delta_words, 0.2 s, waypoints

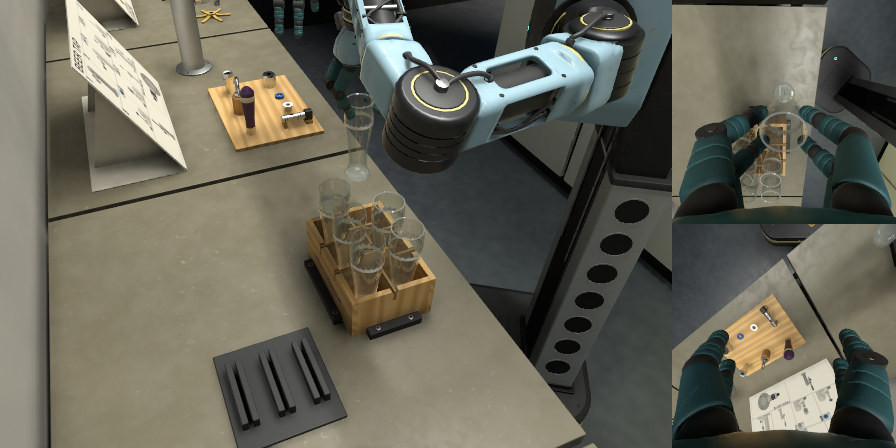R -74 404 1053, 0 100 0, -21 0 -98, 112, tips 19 -66 131, 19 66 131, -19 66 131, -19 -66 131. L 40 457 812, 0 100 1, 93 0 38, 32, tips 19 23 131, 19 -25 131, -19 -24 131, -19 24 131. Camera 1486, 0 67 74, 100 0 0

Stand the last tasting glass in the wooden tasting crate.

R near 1 tipaway 0 L right 7 up 31 near 56 tipaway 0 close 15t499489497i500519494m500518494r500483494
